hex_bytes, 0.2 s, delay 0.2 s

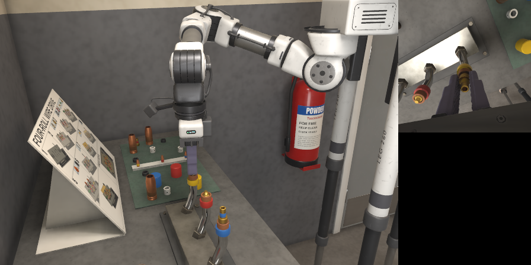R -27 343 633, -1 100 0, -5 0 100, 16. Base. Camera 494, -1 38 92, 100 3 0

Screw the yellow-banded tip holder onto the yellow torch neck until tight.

7F57FF8017F7810D27E9E800800800
